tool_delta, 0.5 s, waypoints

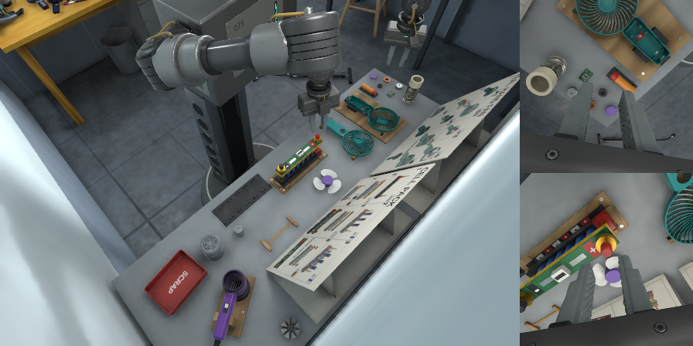R 131 780 640, 6 98 -17, 95 0 31, 26. L 392 721 848, 0 100 0, -95 0 32, 28. Base. Camera 924, -5 85 52, 100 6 0

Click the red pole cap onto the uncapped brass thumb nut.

R468460456500500500500 L500500500 B500500500
